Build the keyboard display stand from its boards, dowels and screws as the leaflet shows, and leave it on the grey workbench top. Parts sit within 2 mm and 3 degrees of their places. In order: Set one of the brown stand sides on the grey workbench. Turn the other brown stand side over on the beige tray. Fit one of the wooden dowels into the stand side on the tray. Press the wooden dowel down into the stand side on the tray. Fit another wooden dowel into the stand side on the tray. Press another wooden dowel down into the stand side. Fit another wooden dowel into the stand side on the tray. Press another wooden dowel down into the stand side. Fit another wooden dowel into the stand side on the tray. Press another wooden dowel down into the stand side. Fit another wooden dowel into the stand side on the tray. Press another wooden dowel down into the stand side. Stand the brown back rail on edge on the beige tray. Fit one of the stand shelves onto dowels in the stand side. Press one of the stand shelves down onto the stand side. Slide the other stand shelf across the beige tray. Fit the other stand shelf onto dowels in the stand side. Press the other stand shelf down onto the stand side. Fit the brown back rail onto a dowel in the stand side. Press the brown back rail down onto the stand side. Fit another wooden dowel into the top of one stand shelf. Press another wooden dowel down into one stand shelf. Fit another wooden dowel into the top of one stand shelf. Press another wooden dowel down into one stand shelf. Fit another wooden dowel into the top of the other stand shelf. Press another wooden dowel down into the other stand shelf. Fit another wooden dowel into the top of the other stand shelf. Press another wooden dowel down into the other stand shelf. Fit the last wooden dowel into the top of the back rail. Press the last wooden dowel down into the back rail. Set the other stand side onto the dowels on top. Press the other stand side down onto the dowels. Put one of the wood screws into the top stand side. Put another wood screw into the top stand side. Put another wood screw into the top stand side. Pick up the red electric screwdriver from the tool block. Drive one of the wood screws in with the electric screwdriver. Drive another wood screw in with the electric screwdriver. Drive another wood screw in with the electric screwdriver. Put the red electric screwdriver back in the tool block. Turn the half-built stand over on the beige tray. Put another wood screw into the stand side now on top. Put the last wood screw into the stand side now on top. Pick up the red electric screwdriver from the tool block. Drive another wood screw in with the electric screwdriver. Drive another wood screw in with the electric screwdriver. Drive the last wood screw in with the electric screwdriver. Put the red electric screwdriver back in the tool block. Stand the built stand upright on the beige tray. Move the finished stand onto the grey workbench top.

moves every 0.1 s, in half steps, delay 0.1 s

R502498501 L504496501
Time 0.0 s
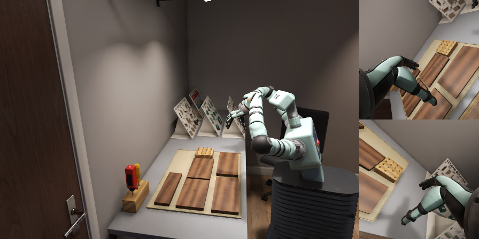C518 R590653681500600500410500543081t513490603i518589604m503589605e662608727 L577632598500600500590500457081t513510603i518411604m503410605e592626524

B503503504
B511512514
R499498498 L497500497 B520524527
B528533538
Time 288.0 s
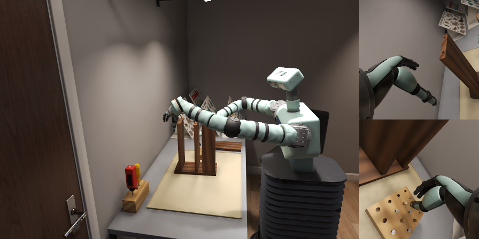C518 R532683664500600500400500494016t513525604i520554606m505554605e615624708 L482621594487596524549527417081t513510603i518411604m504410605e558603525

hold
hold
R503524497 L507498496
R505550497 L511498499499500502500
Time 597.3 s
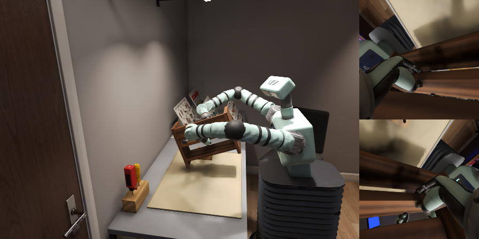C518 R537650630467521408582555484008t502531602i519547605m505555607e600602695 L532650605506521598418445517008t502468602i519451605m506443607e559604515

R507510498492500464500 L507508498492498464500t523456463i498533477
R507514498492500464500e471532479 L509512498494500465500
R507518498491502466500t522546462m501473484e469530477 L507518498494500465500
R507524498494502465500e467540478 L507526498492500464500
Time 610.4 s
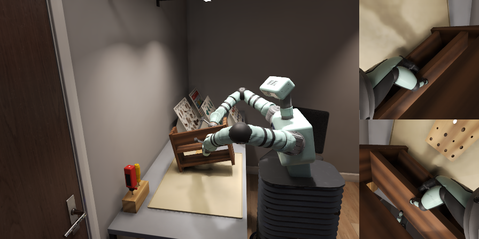C518 R535662630458501409500600501010t517529604i517553606m503550605e611605706 L531662606491501600499400501010t517470603i517446606m503449605e564603504

R504492499
hold
Rt502545465
hold
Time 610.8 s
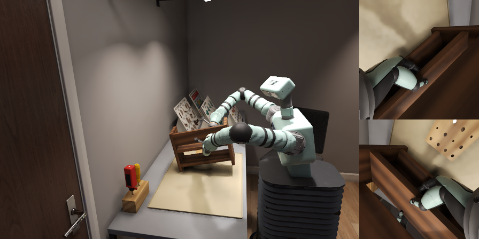C518 R535662630458501409500600501010t517529604i517553606m503551605e610605706 L531662606491501600499400501010t517470603i517446606m503449605e564603503

Lt502456466
hold
R506484500 L505482497
R507466498499500498500 L507464498501500498500
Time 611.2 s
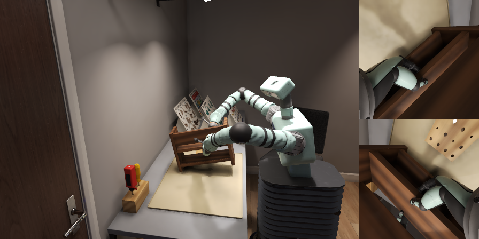C518 R535662630458501409501600501010t516529604i517553606m503551605e611605706 L531662606491501600499400501010t516470603i517446606m503448605e564603503

R511452497496500491500 L511452497500500492500e511476499
R516446496496500486500 L516446496500500485500
R520446495495500482500 L518444495499500481500
R523448494494500477500t503544465 L521446493497500476500t502456466m501522487
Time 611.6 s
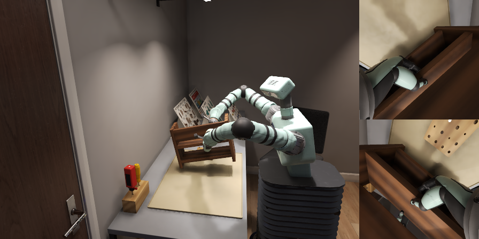C518 R537653630458503409510600499011t515529604i517553606m503551605e614599705 L533653605491503600491400502011t515470603i518446606m503448605e567595503

R524456495495502476500 L524454495497500474500
R529464494493502473500e503480490 L529462494498502472500
R531470492492500471500 L531468492496502470500
R533472493494500471500t504544466m501478488 L531470492496500470500
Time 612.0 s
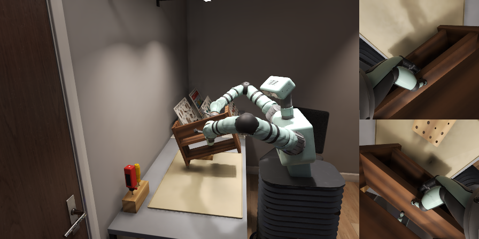C518 R542646629458509410530595495011t512529603i518553606m503553605e616594704 L538646604493508599470405506011t513470603i518447606m504447606e570592502

R533476493494500471500 L533476493496500470500
R536484492492500471500 L535482494496500470500t506457468m501525486
R536488492492502471500 L535486494496502470500
R536490492494502469500t509543467m499475486 L533488493496502470500
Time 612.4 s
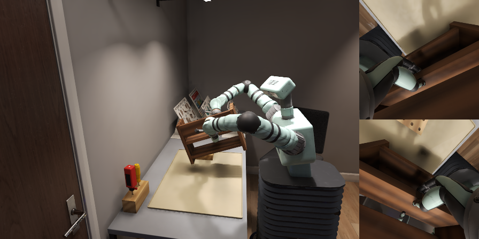C518 R549643628460514409551585491010t507530603i518551605m505555606e617592704 L544642603496514599448415510011t508469602i518448606m504444606e571591501

R536492492494500469500 L535490494494500469500t511458469i497537475m501527485e496502505
R536492490494500471500t514542469i497465476m499474485 L536490492494500469500e496502507
R534492491494500471500 L533490493496502470500e494504507
R531494492492500471500t520541470i497468477 L531492492496502470500t519459470i497533477m500528484e492508506
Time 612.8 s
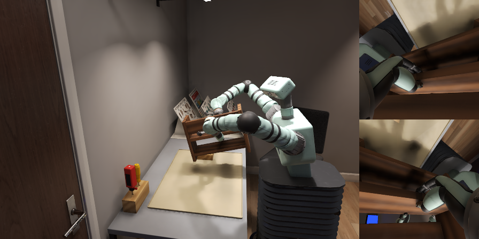C518 R556642626464519409570570487007t499532600i518547605m506555606e617592703 L551642601500519598430430513007t500468601i518452605m505444606e571591502

R529498492494500471500i497470478m499473484e489502495 L529496494496500472500e491508508
R527498493495500474500t525540470i498472480e487504494 L524498495495500474500t524460470i498529479m499529483
R523496494494500477500e489502495 L521496493496502478500
R518498497495500482500t528540470i498475482m499472483 L516496496497500480500t527460470i498527480
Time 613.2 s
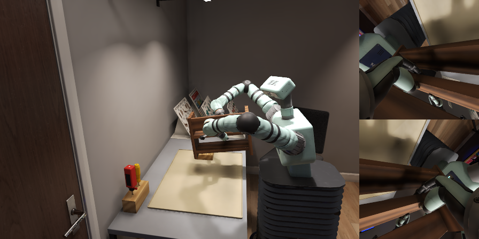C518 R561643625467522408582555484003t495534599i518543603m506555606e616592703 L556642600504522598418445516004t496466599i518456603m506444606e570592502

R511498497497500489500t529540469 L511496497498500487500
R507496498t529541467i498474481 Lt528460468m498529482
hold
Lt528458466i498529479
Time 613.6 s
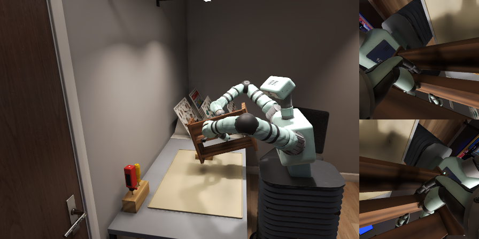C518 R563643625470523408587547483004t497532600i518544603m505555606e615593703 L558643600507523597413454517005t498467600i518455604m506445606e569593503

Rt529542465m500472482
hold
hold
hold
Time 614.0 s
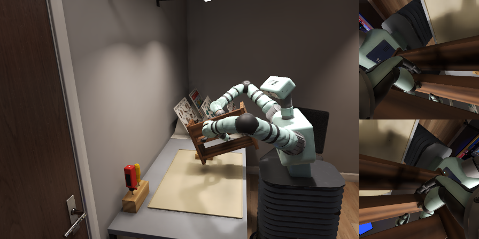C518 R563643625470523408587547483006t498532601i518545604m504555606e616593703 L558643600507523597413454517006t499468601i518454604m506445606e569593502

Rt527543464i498471479 Lt526457464i498531477m499529481
hold
Li498534475
Ri498468477m502474484
